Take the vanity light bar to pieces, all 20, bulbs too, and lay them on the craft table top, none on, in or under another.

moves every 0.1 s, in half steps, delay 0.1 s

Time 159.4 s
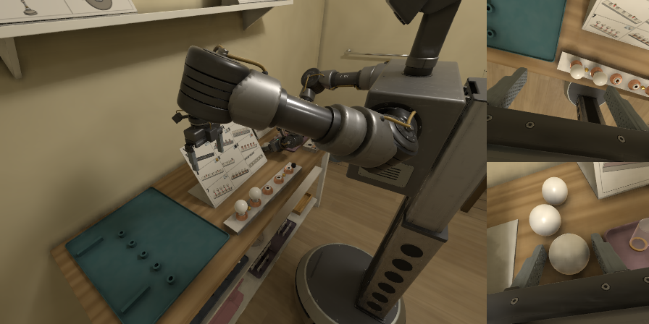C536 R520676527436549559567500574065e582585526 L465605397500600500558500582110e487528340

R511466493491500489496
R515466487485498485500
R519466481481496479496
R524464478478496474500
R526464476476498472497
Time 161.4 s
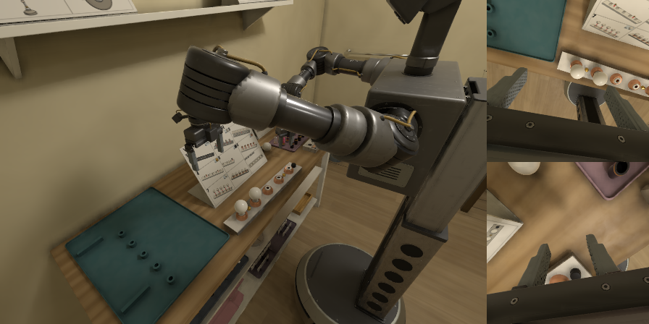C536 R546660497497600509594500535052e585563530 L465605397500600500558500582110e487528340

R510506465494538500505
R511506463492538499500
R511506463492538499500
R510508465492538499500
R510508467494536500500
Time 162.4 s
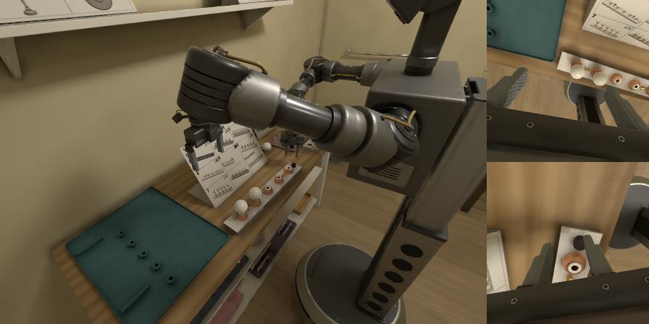C536 R551665481500600500595500468044e582573528 L465605397500600500558500582110e487528340

R507512478500538500500
R509512481500538500500
R509512483500534500500
R507510486500526500503e483472485
R505504490500516500500
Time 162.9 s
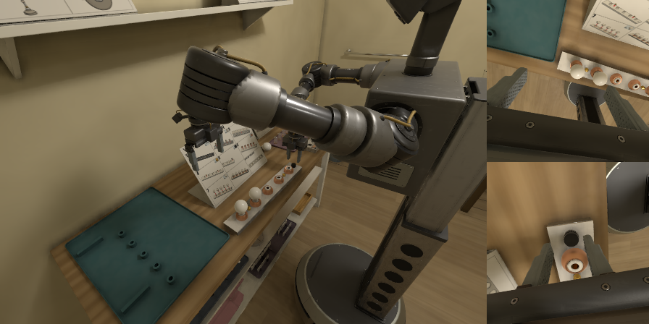C536 R553668475500600500580500439047e580578525 L465605397500600500558500582110e487528340

R500498496500508500496
hold
hold
hold
hold
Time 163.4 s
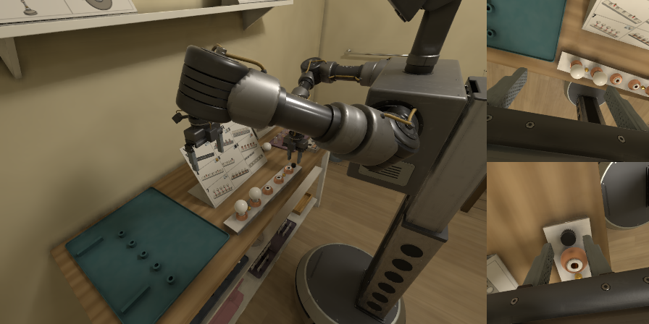C536 R553668475500600500576500435043e578573523 L465605397500600500558500582110e486528340

hold
hold
R500504500500500500503
R500510500
R500518498
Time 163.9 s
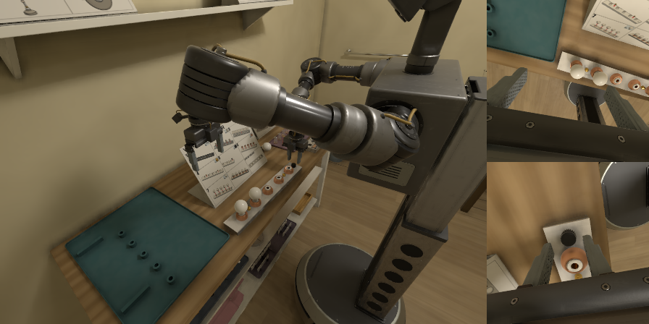C536 R553669475500600500576500435045e578573524 L465605397500600500558500582110e486528340

R500522498500500500496
R500526498
R502526498
R502520498500500500505
R500512500
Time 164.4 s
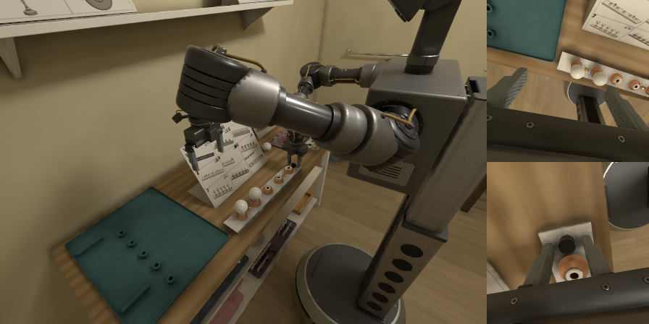C536 R553675474500600500576500435040e578578523 L465605397500600500558500582110e486528340

R500506500
hold
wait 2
R500500500500500500495
hold
R500500500500500500495
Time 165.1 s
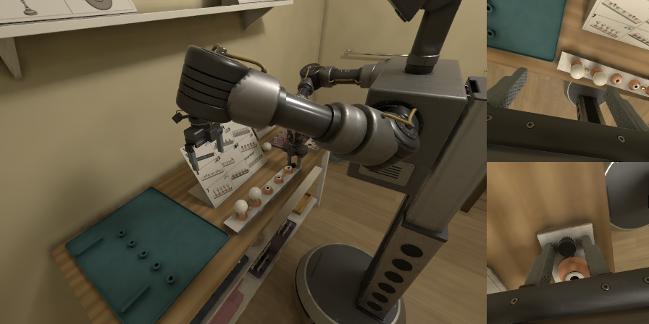C536 R553676474500600500576500435035e578579522 L465605397500600500558500582110e486528340

hold
R500500500500500500495
hold
R502500500500500500495
hold
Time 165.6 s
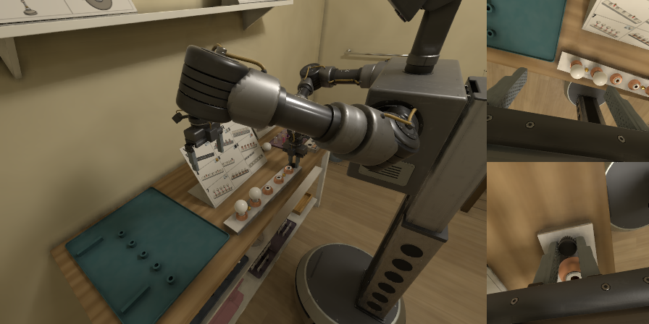C536 R553676474500600500576500435025e578579522 L465605397500600500558500582110e486528340

R500500500500500500495
R500500500500500500504
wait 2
R502498500
hold
R502496500
R502496500
R502494500
hold
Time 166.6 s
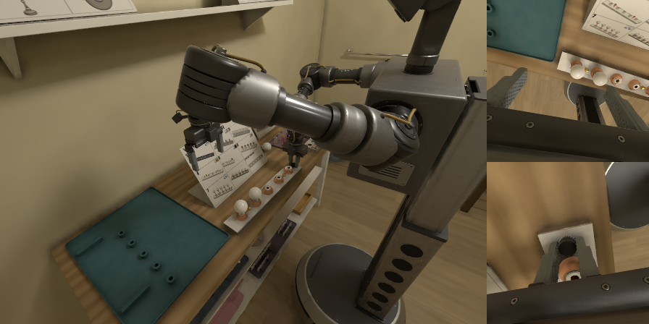C536 R553675474500600500576500435024e578579523 L465605397500600500558500582110e486528340

R500496500
R500496500
hold
hold
hold
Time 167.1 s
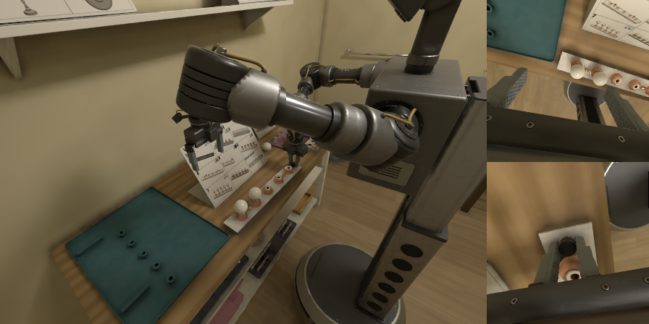C536 R553675474500600500576500435024e578579523 L465605397500600500558500582110e486528340

R500496500
R502492500
R504484502
R510478507
R521476521
R536482535
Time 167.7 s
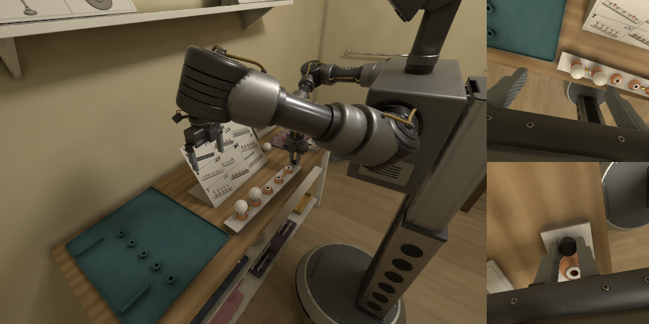C536 R555671475500600500576500435024e579576524 L465605397500600500558500582110e486528340

R549490551500498500500
R558500560e561490552
R564508562500498500500
R568514563500498500500
R568516561500498500500
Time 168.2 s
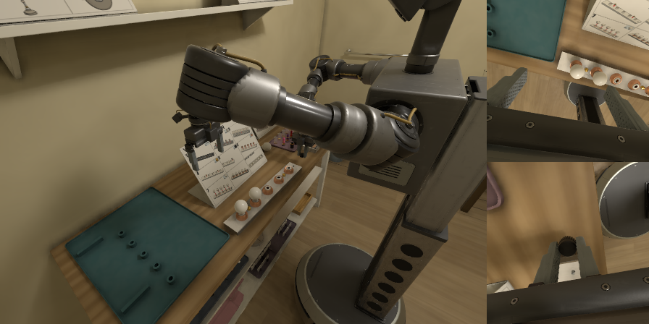C536 R568670489500600500577500436024e592574535 L465605397500600500558500582110e486528340

R564516556500496500500
R555520550
R545524541
R532528530500498498500
R523530522
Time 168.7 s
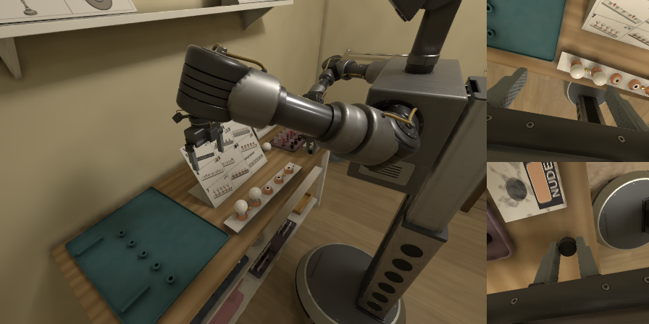C536 R582676502500600500578500438024e611577546 L465605397500600500558500582110e486528340

R515528515502498500500e518512505
R511522509
R506514504
R504512502
hold
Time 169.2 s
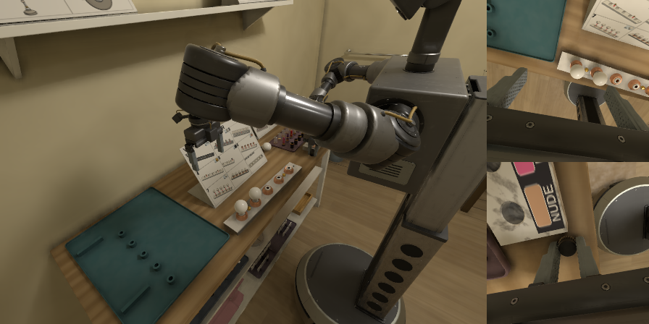C536 R585681504500600500579500439024e616581547 L465605397500600500558500582110e486527340

R500504500
hold
hold
R500502498498498500515
R500502500498498500512
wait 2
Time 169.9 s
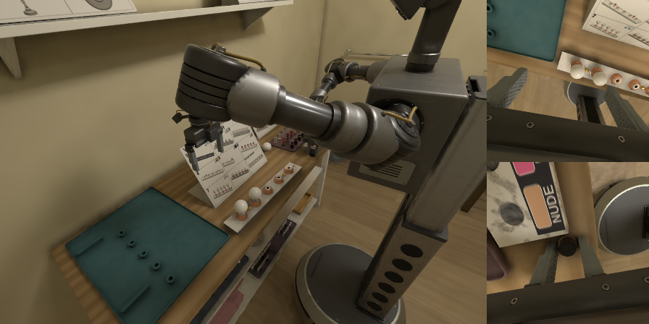C536 R585682505500600500580500440038e617582547 L465605397500600500558500582110e486528340

R500498498
hold
hold
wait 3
R500492500
R500484500
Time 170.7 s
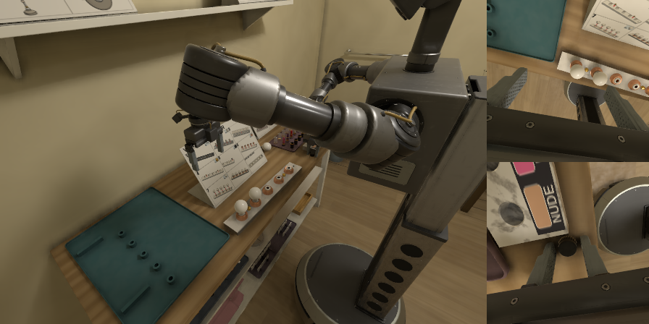C536 R585682504500600500580500440036e617581547 L465605397500600500558500582110e486527340

R500472498
R496462496500502500503
R487450487
R474446474
R459454457500500500495
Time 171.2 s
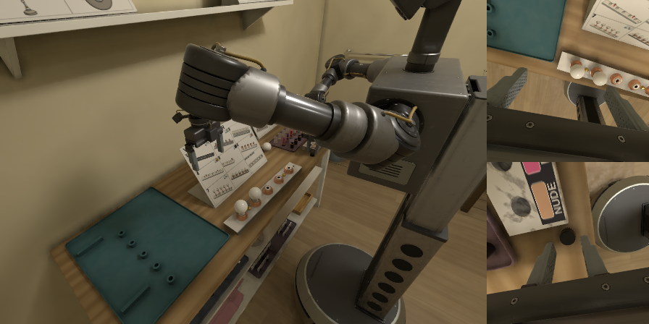C536 R584674503499600500579500439039e615576547 L465605397500600500558500582110e486527340

R448466444500500498494e416472464
R440480436
R438492432500502500500
R436500434500504500500
R434502435
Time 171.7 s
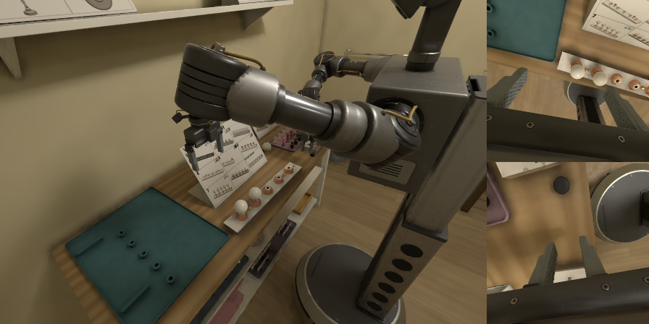C536 R571667490500600500579500439033e596571538 L465605397500600500558500582110e486527340

R432502437500502500500
R432500435500502502503e430500439
R434500435500504502500
R436500436
R436500438500502500495
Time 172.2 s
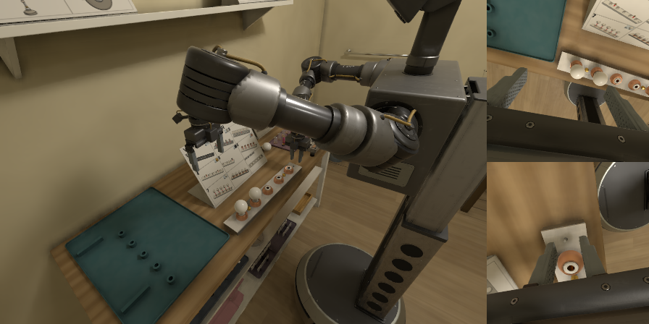C536 R554667473500600500577500436036e577572523 L465605397500600500558500582110e487529340

R440506438500502500494
R452510447
R463514457
R476512472
R483508483e489500479
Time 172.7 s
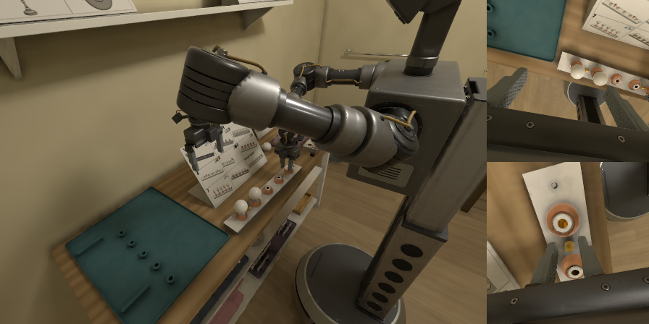C536 R540669459500600500576500435030e566575507 L465605397500600500558500582110e487528340

hold
hold
hold
hold
hold
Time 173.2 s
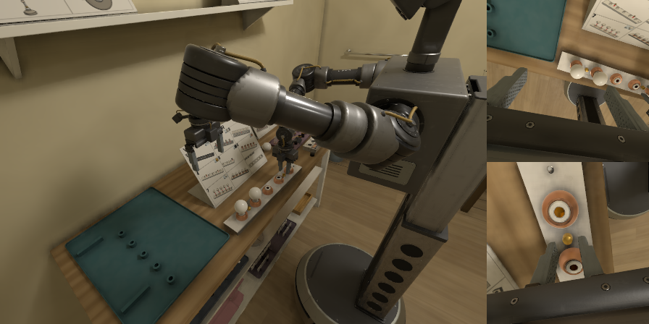C536 R538670457500600500576500435030e564575505 L465605397500600500558500582110e486528340

R500502500
R500506500500500500503
R502514502
R502518502
R502522502500500500495
R500520502
